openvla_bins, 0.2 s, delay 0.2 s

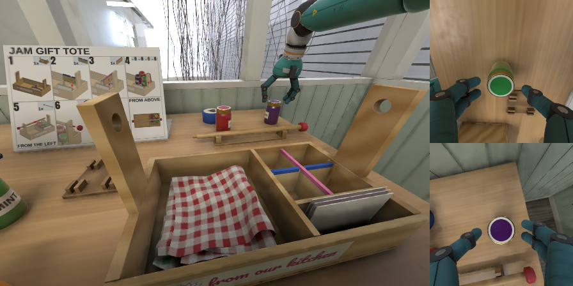R 234 -170 550, -1 64 76, 100 -1 3, 67, tips 0 -42 146, 12 42 147, -12 42 147. L -349 36 187, 10 86 51, -17 -49 86, 69, tips 0 43 146, 12 -43 147, -12 -43 147. Base. Head -10 30. Camera 227, 0 -87 -50

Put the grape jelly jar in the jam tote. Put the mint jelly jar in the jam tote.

128 131 130 128 128 128 139 128 128 128 128 128 128 128 128 128 129 131 130 128 128 128 138 128 129 128 128 128 128 128 128 128 128 128 128 128 128
